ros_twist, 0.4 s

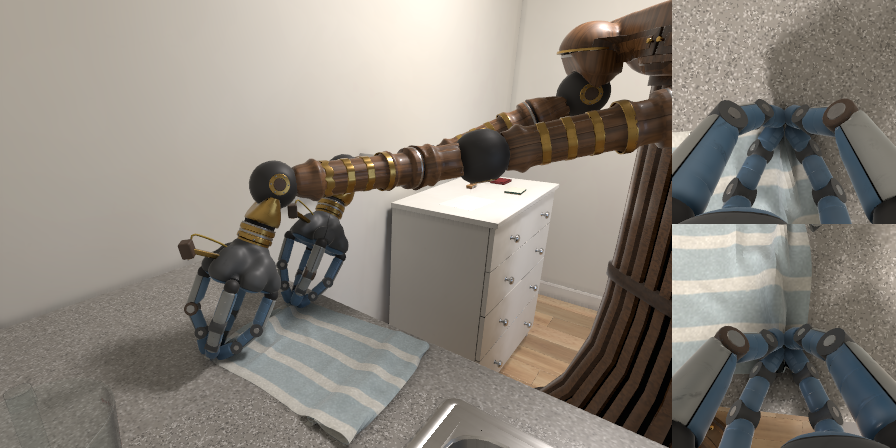R 870 144 933, 38 48 -79, 20 -87 -44, 5, tips 0 -12 179, 13 0 180, 0 12 180, -12 0 180. L 994 298 931, 36 35 -87, 93 -10 35, 6, tips 0 13 177, 11 1 176, 1 -13 177, -13 1 177. Camera 816 843 1318, -4 -95 -32, -100 5 -2

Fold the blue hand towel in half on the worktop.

right_twist: {linear: {x: 0.000, y: -0.001, z: 0.000}, angular: {x: 0.00, y: 0.00, z: 0.00}}
right_gripper: {position: 0.000}
right_thumb: {thumb_x: 0.000, thumb_y: 0.018, thumb_z: 0.003}
right_index: {index_x: -0.019, index_y: 0.000, index_z: 0.003}
right_middle: {middle_x: -0.001, middle_y: -0.019, middle_z: 0.005}
right_ring: {ring_x: 0.017, ring_y: 0.000, ring_z: 0.002}
left_twist: {linear: {x: 0.000, y: 0.000, z: 0.002}, angular: {x: 0.00, y: 0.00, z: 0.00}}
left_gripper: {position: 0.005}
left_thumb: {thumb_x: 0.000, thumb_y: -0.014, thumb_z: 0.002}
left_index: {index_x: -0.013, index_y: -0.001, index_z: 0.001}
left_middle: {middle_x: 0.000, middle_y: -0.008, middle_z: 0.002}
left_ring: {ring_x: -0.003, ring_y: 0.000, ring_z: 0.002}
